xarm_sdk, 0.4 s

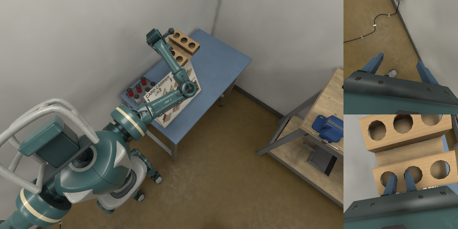R 243 -688 1209, 6 -51 -86, -100 -1 -6, 22. L 225 383 667, 26 22 -94, 76 -65 5, 90. Base. Camera -299 -127 1975, 29 -31 -90, -75 -66 -2
right.set_servo_cartesian([243.0, -688.5, 1209.5, -175.9, -30.5, -91.4])
right.set_gripper_position(171)
left.set_servo_cartesian([225.4, 382.9, 666.7, 176.9, -19.6, 50.4])
left.set_gripper_position(698)
base.move(0.0, 0.0, 0.0)

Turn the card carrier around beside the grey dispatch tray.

right.set_servo_cartesian([241.9, -688.5, 1209.8, -175.8, -30.6, -91.4])
right.set_gripper_position(92)
left.set_servo_cartesian([224.9, 383.0, 667.2, 176.8, -19.7, 50.4])
base.move(84.7, 0.1, 0.1)
